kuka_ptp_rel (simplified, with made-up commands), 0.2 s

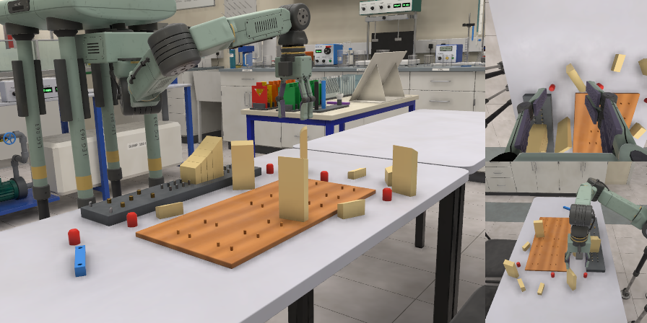R joints 30 108 -73 108 -68 100 -7, 616 201 915, 0 -1 -100, 100 -1 0, 67. Torso joints 550. Base. Camera 1361 -908 1081, -63 75 -22, 77 64 -4

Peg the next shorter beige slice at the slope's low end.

SET_base({forward 16.7, left 32.0, turn_left 0.00})
